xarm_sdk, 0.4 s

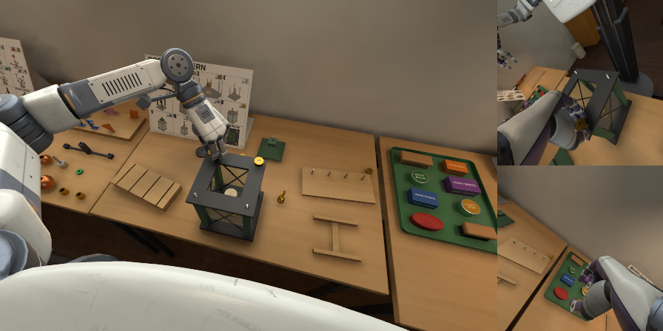R 415 -407 1107, 0 0 -100, 100 -2 0, 22, tips 15 21 124, 15 73 125, 6 43 74, -10 40 66, -21 40 59. L 460 206 984, 1 0 -100, 54 84 0, 17, tips 16 -31 124, 23 -62 125, 6 -64 125, -10 -42 57, -22 -41 52. Base. Head 14 55. Camera 119 18 1455, 56 14 -82, 24 -97 0
right.set_servo_cartesian([415.3, -406.6, 1107.3, 179.8, 0.1, 88.7])
right.set_gripper_position(197)
right.move_thumb(15.0, 21.1, 124.3)
right.move_index(15.0, 73.3, 124.9)
right.move_middle(6.0, 43.4, 74.0)
right.move_ring(-10.1, 40.5, 66.0)
right.move_little(-21.2, 39.5, 59.4)
left.set_servo_cartesian([459.6, 206.3, 984.2, 179.9, 0.3, 147.5])
left.set_gripper_position(154)
left.move_thumb(15.6, -30.5, 123.8)
left.move_index(23.3, -61.9, 125.0)
left.move_middle(6.0, -64.0, 124.8)
left.move_ring(-10.0, -42.2, 57.2)
left.move_little(-21.7, -41.4, 52.0)
base.move(0.0, 0.0, 0.0)
head.move(13.7, 55.1)

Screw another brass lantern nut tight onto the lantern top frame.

right.set_servo_cartesian([415.9, -406.9, 1106.8, 179.8, 0.0, 88.8])
right.set_gripper_position(195)
right.move_thumb(14.9, 20.6, 124.2)
right.move_index(14.9, 72.8, 124.8)
right.move_middle(5.8, 44.0, 74.0)
right.move_ring(-10.2, 40.1, 65.5)
right.move_little(-20.9, 39.6, 59.5)
left.set_servo_cartesian([461.3, 203.9, 985.0, 180.2, 0.2, 108.4])
left.set_gripper_position(180)
left.move_thumb(15.6, -28.1, 124.2)
left.move_index(23.5, -64.9, 124.9)
left.move_middle(6.1, -66.1, 124.8)
left.move_ring(-9.5, -42.6, 56.7)
left.move_little(-21.4, -41.7, 51.6)
